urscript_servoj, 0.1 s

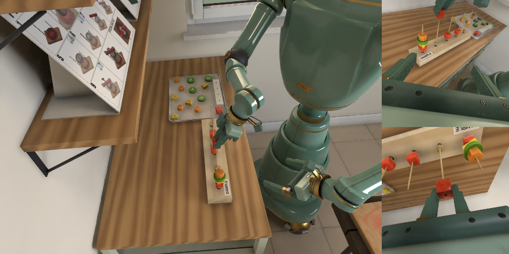R joints 51 2 -56 77 58 -129 -47, 539 -67 971, 37 -29 -88, 61 79 0, 27. L joints 32 33 -28 76 128 -89 -55, 487 162 972, 5 -89 -45, -100 -5 0, 110. Torso joints 430. Camera 986 400 1719, -41 -56 -72, -77 64 -6
servoj([0.8876, 0.0402, -0.9797, 1.3437, 1.0070, -2.2552, -0.8281]) # right
rq_move(192) # right
servoj([0.5577, 0.5777, -0.4925, 1.3221, 2.2410, -1.5513, -0.9670]) # left
rq_move(0) # left
set_torso([0.430])

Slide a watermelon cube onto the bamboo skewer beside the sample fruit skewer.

servoj([0.8842, 0.0401, -0.9896, 1.3347, 0.9963, -2.2354, -0.8324]) # right
rq_move(198) # right
